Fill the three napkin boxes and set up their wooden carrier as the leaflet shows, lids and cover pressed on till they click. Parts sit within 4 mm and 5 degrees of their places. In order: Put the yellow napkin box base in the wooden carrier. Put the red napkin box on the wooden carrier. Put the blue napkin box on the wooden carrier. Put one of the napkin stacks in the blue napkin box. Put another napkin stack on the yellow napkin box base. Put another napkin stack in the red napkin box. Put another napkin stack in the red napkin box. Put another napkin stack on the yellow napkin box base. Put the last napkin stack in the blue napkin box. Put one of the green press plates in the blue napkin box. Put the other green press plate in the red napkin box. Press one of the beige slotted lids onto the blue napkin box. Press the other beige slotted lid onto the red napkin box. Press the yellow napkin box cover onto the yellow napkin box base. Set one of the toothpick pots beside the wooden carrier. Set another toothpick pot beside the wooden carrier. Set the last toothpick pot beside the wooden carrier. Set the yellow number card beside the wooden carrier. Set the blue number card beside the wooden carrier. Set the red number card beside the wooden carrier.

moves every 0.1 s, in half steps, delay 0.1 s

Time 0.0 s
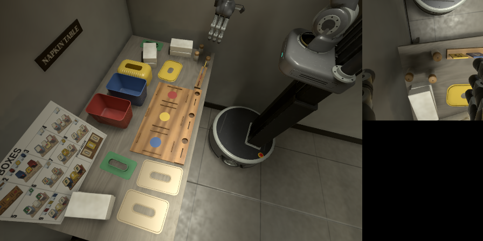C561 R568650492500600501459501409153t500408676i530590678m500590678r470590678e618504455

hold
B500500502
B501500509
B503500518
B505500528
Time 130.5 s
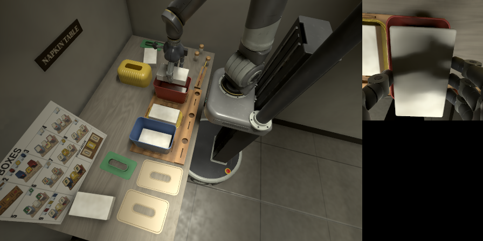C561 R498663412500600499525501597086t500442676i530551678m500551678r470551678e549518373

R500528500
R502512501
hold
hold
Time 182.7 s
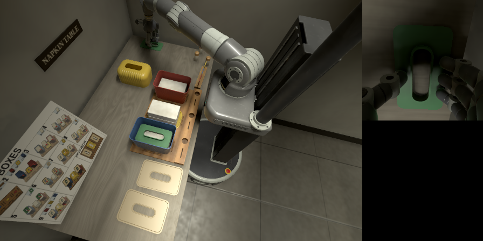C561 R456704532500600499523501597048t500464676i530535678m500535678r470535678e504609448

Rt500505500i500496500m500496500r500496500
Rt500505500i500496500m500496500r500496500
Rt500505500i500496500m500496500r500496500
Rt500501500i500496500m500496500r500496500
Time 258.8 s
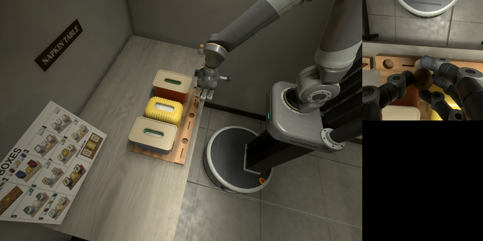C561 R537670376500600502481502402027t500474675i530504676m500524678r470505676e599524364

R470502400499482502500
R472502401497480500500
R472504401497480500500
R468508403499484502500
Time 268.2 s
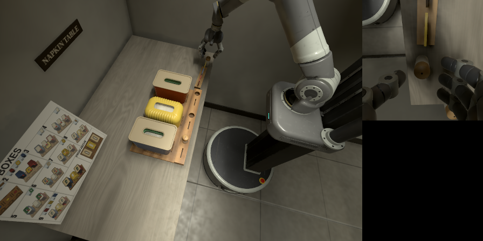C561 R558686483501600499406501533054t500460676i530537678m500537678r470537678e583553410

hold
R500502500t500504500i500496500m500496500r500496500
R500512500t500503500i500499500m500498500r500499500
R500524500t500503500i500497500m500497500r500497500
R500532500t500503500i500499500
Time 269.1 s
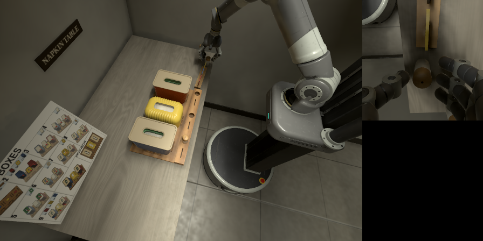C561 R558694483501600500406501533044t500466676i530534678m500532678r470533678e582557413

hold
hold
Rt500505500i500495500m500495500r500495500
hold
Rt500505500m500495500r500495500
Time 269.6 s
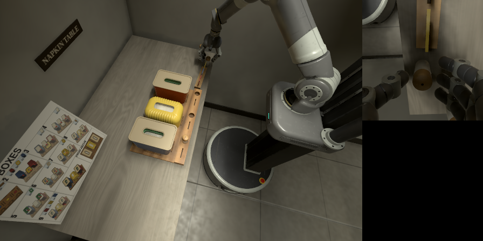C561 R558694483501600500406501533041t500467676i530531678m500531678r470531678e582557413

Rt500505500i500495500m500495500r500495500
Rt500505500m500495500r500495500
Rt500505500i500495500m500495500r500495500
Rt500505500i500495500m500495500r500495500
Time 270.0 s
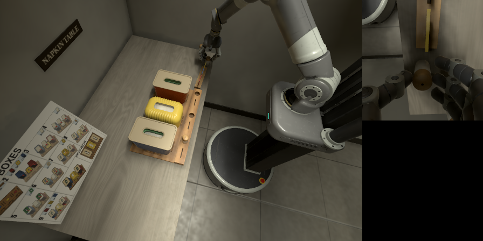C561 R558694483501600500406501533030t500472676i530526678m500525678r470525678e582557413

Rt500499500m500500499r500495500
Rt500499500i500495500r500495500
Ri500495500m500500499r500495500
Rr500495500
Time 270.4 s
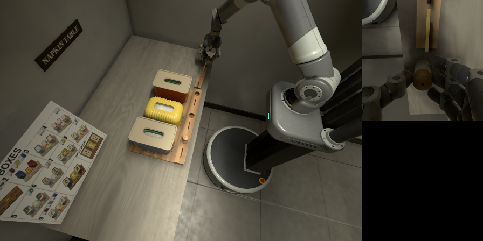C561 R558694483501600500406501533030t500472676i530520678m500525678r470519678e582557413

Ri500495500m500501500r500495500
Ri500495500r500495500
Ri500495500r500495500
Ri500495500r500495500
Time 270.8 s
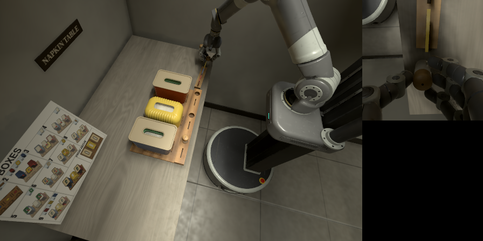C561 R558694483501600500406501533031t500472676i530515678m500526678r470513678e582557413

Ri500495500r500495500
Ri500495500r500495500
Rt500502499i500500499r500499500
Rt500505499i500499499m500498500r500499499
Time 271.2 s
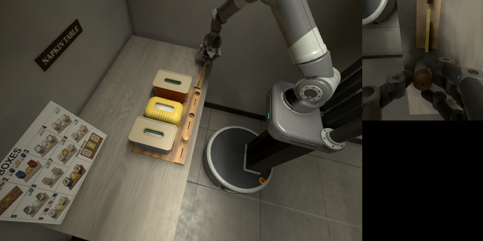C561 R558694483501600500406501533031t500472676i530509678m500526678r470508678e582557413

Rt500508498i500498499m500496500r500498499
Rt500509497i500497499m500495499r500497498
hold
Ri500498499m500493498r500498499
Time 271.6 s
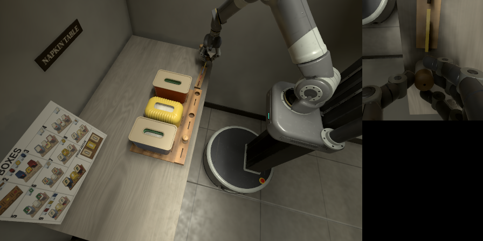C561 R558694483501600500406501533027t500477675i530507677m500527678r470506677e582557413

Rt500506499
Rt500505499i500499500m500492498
hold
hold
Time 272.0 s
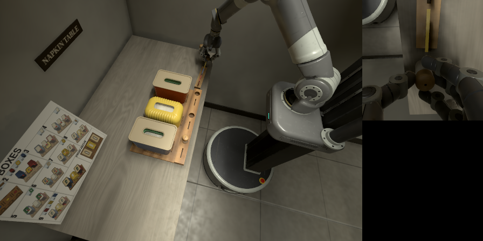C561 R558694483501600500406501533027t500477675i530506676m500527678r470504676e582557413

R500482500i500499500
R500462500
R500440500e504472474
R498426496500498500500
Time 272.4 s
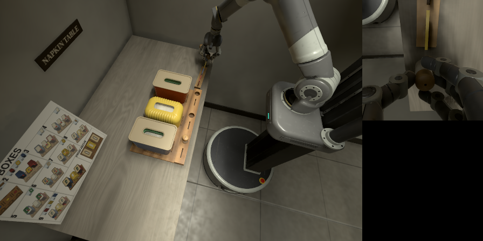C561 R558688483501600500406501533027t500477675i530505676m500527678r470504676e583553410

R496424478500488500500
R500432460500478497500
R499450443500470497500
R498466435498466499500
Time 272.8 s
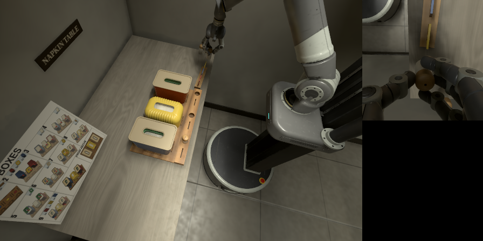C561 R558673476501600501402501522027t500477675i530505676m500527678r470504676e588542400

R498478435498464499500
R498482438500464500500
R493488438498466499500
R490494438498466499500
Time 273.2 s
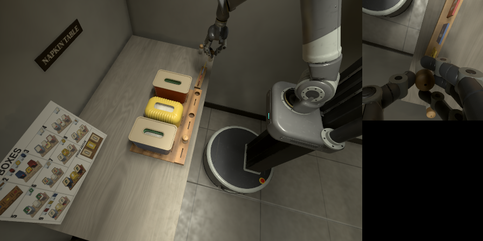C561 R557668462501600501400501494027t500477675i530505676m500527678r470504676e593534392

R489500440498464499500
R489500443498464499500
R487500441500464500500
R489500440499466502500
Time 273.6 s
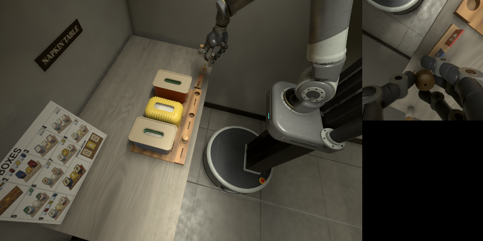C561 R555668450501600501405502470027t500477675i530505676m500527678r470504676e596531388

R489500440497466500500m500491497r500499500
R487500441498464499500
R487502441500464500500
R487502441500466500500
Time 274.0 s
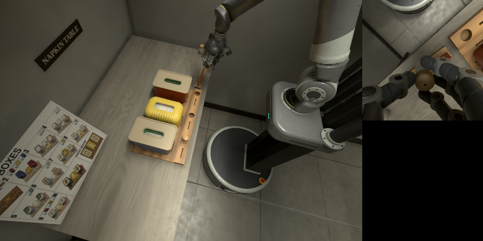C561 R552668434501600501418501442027t500477675i530505676m500527678r470503676e600527382

R489500443498466499500
R487500441498466499500
R486502440500464500500
R486502440499464502500
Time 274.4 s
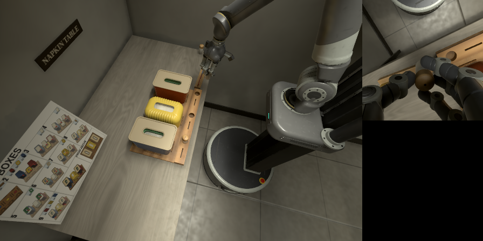C561 R550668421501600501436502423027t500477675i530505676m500527678r470503676e602525378

R483502435499466502500
R481502430500466500500
R476502427500464500500
R475504422498464499500
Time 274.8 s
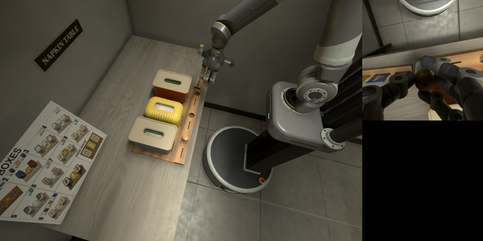C561 R546669406500600502460502408027t500477675i530505676m500527678r470503676e603524373

R470506416498466499500
R465506412499466502500
R464506408499466502500
R462508409499466502500
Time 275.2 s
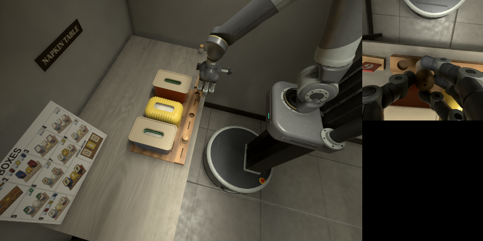C561 R541670390500600501483501401027t500477675i530505676m500527678r470503676e601524370

R450516420494472500500e461516484
R444528436492480501500
R457546460492488501500
R476552482494496500500
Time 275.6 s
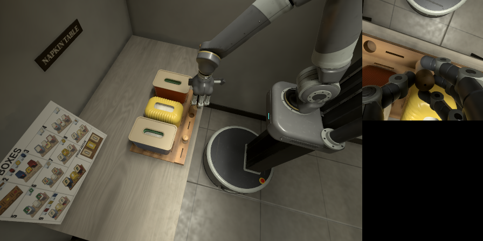C561 R531674372500600498505498400027t500477675i530505676m500527678r470503676e593527367

R493542496
R500528500
R502514501
hold
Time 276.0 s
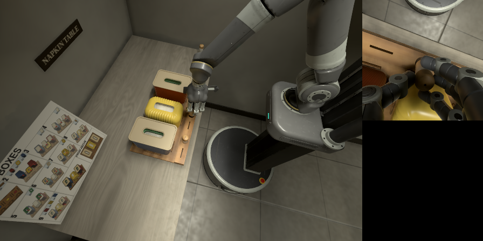C561 R528684369500600496507496400027t500477675i530505676m500527678r470503676e584533369

hold
hold
R500502500
R500506500
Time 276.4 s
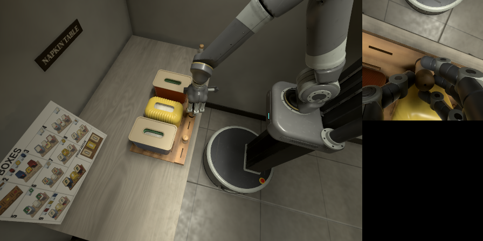C561 R528684369500600496506496400027t500477675i530505676m500527678r470503676e584533369

R500510500
R500510500
R500510500
R502510501
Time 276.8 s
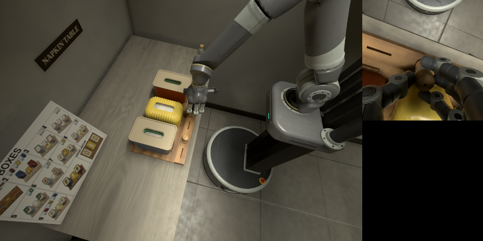C561 R528686369500600496506496400027t500477675i530505676m500527678r470503676e582534369

R502512501
R500512500
R500510500
R500510500
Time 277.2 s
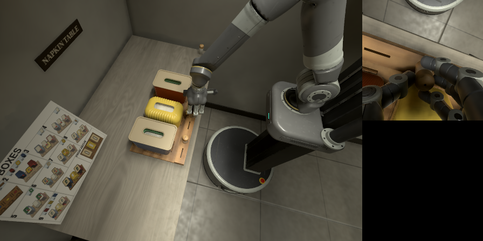C561 R528689369500600496506496400027t500477675i530505676m500527678r470503676e580535370

R500510500
R500508500
R500508500
R500506500
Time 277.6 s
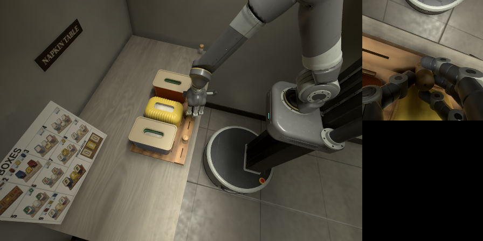C561 R528691369500600496506496400027t500477675i530505676m500527678r470503676e579536370

R500504500
hold
hold
R500500500
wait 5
Rt500503499m500495498
Rt500501500m500499500
Rt500499500i500502500m500501500r500502500
Rt500497500i500503500m500502500r500503500
Rt500496500i500505500m500503500r500505500
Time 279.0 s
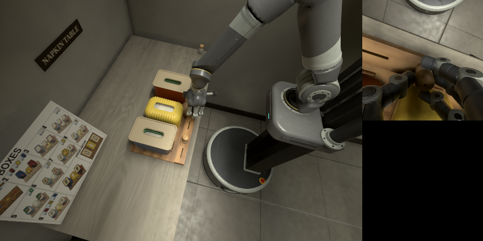C561 R528691369500600496506496400029t500476675i530506676m500528678r470504676e579537370

Rt500492500i500511501m500507500r500511501
Rt500485500i500524501m500515500r500524501
Ri500520501m500512500r500521501
Rt500493500i500518501m500505500r500519501
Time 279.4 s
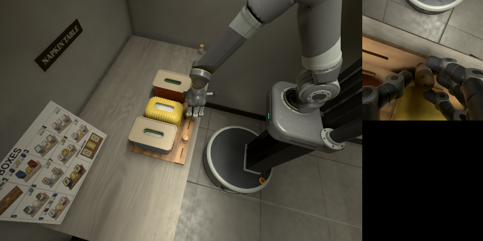C561 R528691369500600496506496400050t500466676i530523677m500539678r470521677e579537370

Ri500510501m500498500r500512501
Rm500495500
hold
hold
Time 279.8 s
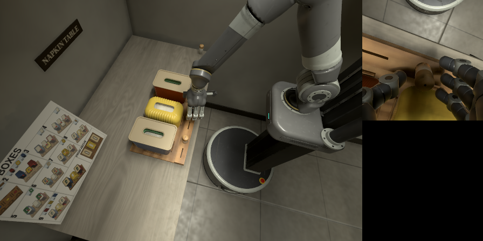C561 R528691369500600496506496400054t500461676i530535678m500539678r470536678e579537370

Ri500501500
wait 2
R502482501
R503462503t500499500i500501500m500501500r500501500
R508444507500502500500
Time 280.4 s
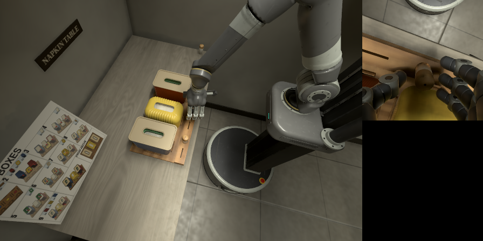C561 R528689370500600496506496400053t500461676i530536678m500537678r470536678e582534370

R518436513501506498500r500501500
R539438531504514498500
R556446551506520500500
R558456564506526500500
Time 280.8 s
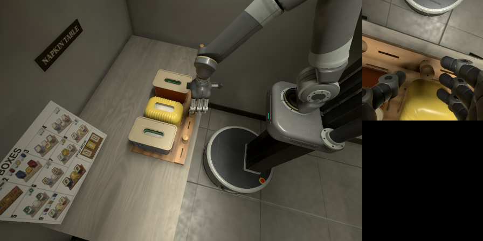C561 R532677373500600498501498400054t500461676i530537678m500538678r470537678e592528368

R549466572504532498500
R535482575503534497500
R525494575501534498500
R518500574501534498500
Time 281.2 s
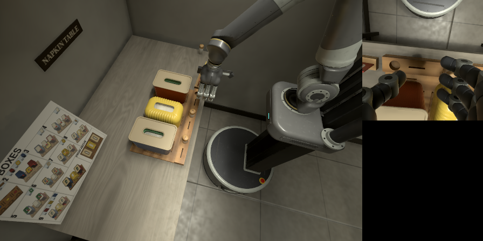C561 R543669391499600501475501403054t500461676i530537678m500538678r470537678e603523370

R512500574501536498500
R511500573501534498500
R514500573500534500500
R514500576500536500500
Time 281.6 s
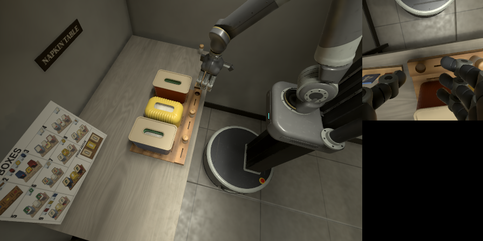C561 R546669407500600501450501413054t500461676i530537678m500538678r470537678e602524375

R512500574501536498500
R512500574501534498500
R512500574500534500500
R515500574502534501500
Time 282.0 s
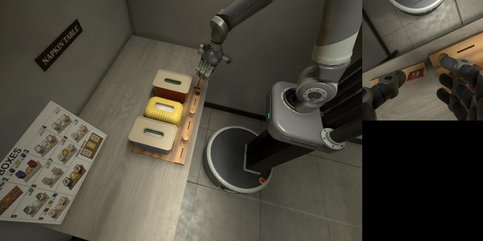C561 R549669424501600500428501430054t500461676i530537678m500538678r470537678e599527381

R514502576502534501500e482514521
R512504574500534500500
R510504574501534498500
R509504584501536498500
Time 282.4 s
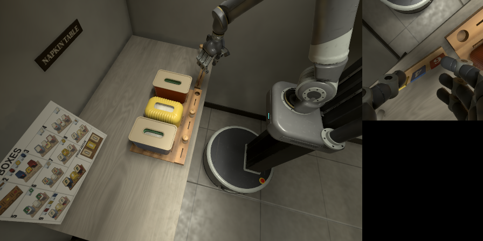C561 R551670441501600500412501452054t500461676i530537678m500538678r470537678e595531387

R507504593502534501500
R503506598502530501500
R501506599500526500500
R497508598500522500500
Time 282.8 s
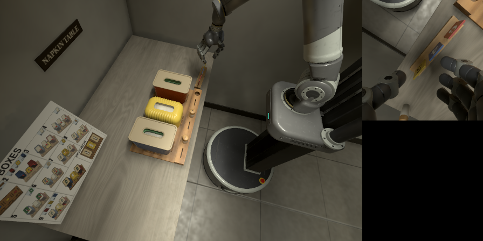C561 R552671462501600500403501476054t500461676i530537678m500538678r470537678e590539398

R493508600502520501500
R493510600502518501500
R494510598503516500500
R494510598503516500500
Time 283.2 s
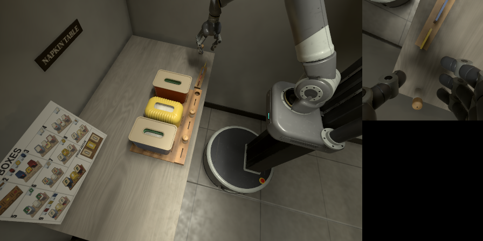C561 R550672482502600499401501489054t500461676i530537678m500538678r470537678e587548408

R491512598502516501500
R491518598502516501500
R494526593502516501500
R496538565502510501500
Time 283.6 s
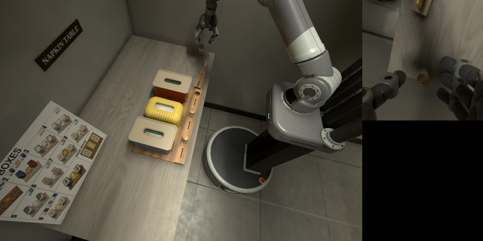C561 R548676506502600499400502503054t500461676i530537678m500538678r470537678e584570425

R498546536503506503500
R498540514
R497528503
R498514499
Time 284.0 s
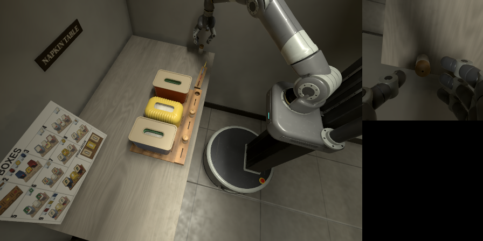C561 R548685514501600500400501508054t500461676i530537678m500538678r470537678e584578430

hold
hold
hold
R500512500t500504500i500496500m500496500r500496500
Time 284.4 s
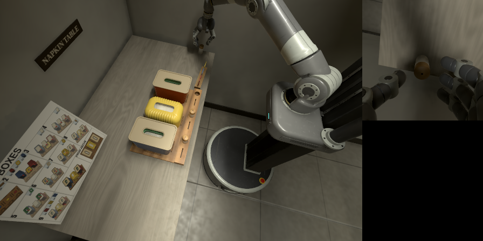C561 R548686514501600500400501508054t500461676i530537678m500538678r470537678e584578429

R500524500t500502500i500499500m500499500r500499500
R500532500t500505499i500497499m500497499r500498499
R500534500t500501500i500499500m500499500r500499500
R502524501t500504500i500498500m500498500r500498500
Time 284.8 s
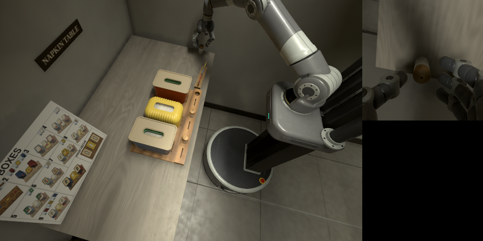C561 R548691514501600500400501508050t500463675i530535678m500536678r470535678e584580430

R502514501t500501500i500500501m500500501r500500501
R500506500500500500500t500504500i500498500m500498500r500499500
Rt500499500i500499500m500499500
Rr500499500
